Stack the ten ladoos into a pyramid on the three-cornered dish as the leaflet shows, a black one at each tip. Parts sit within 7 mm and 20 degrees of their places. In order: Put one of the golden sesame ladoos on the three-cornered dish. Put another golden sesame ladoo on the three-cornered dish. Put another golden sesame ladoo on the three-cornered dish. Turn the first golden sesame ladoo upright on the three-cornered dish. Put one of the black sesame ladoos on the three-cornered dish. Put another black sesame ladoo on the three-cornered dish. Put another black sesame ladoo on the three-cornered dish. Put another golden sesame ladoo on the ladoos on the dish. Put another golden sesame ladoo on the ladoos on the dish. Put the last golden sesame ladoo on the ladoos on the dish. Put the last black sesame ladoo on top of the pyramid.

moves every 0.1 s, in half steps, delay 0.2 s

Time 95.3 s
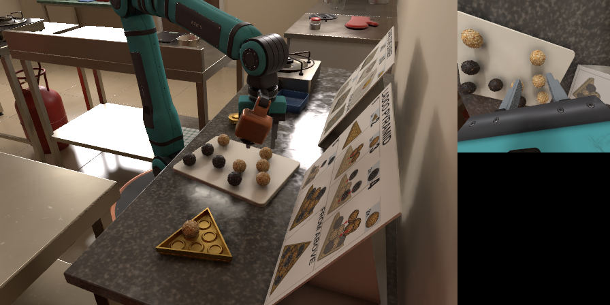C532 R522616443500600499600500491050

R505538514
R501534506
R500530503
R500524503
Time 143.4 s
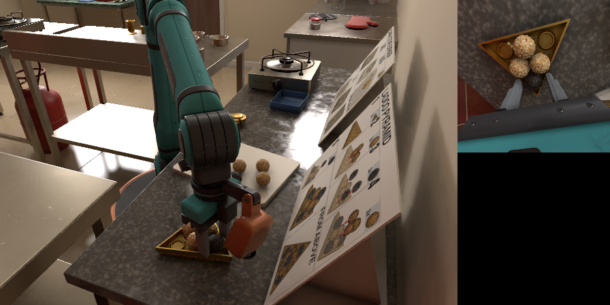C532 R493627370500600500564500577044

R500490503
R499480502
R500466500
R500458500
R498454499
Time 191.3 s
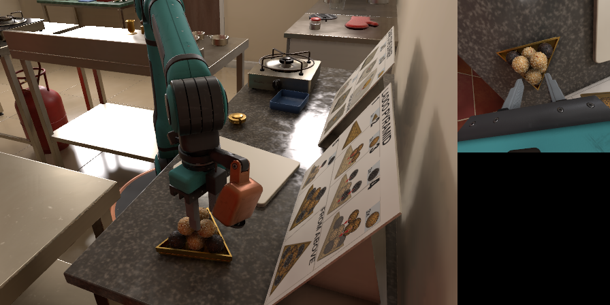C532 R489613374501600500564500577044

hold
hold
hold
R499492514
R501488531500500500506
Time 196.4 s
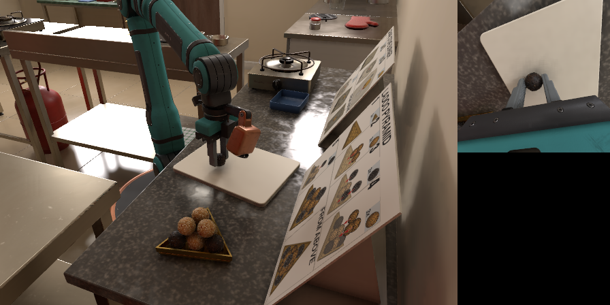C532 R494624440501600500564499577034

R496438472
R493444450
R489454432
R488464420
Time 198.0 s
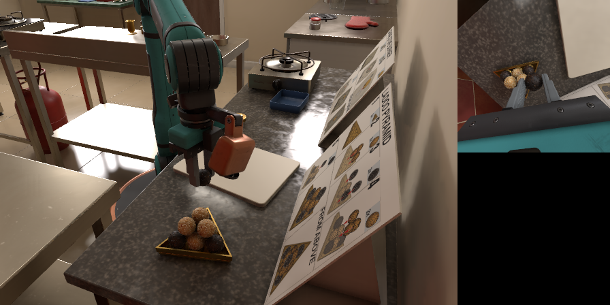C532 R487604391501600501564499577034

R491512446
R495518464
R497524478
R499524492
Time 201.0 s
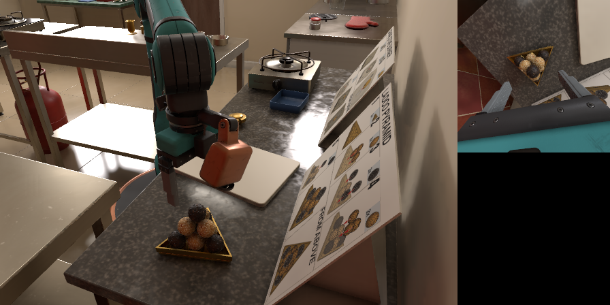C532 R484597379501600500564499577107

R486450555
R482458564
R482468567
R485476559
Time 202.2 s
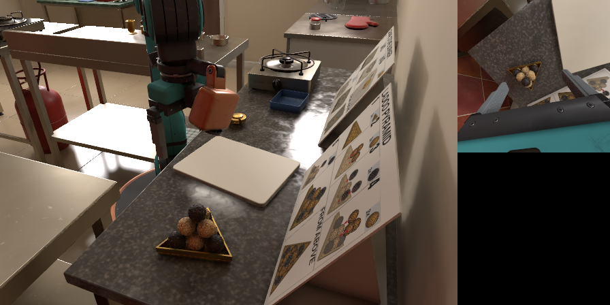C532 R480584395501600500564499577110

hold
hold
hold
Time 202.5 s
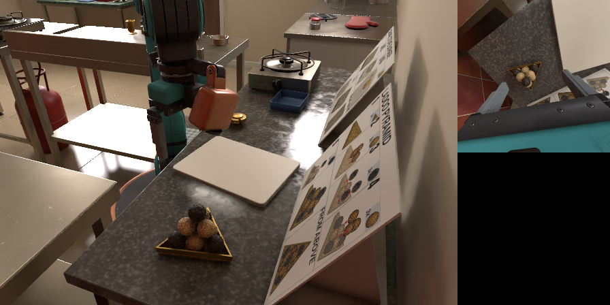C532 R480584395501600500564499577110

hold
hold
hold
hold
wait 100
done
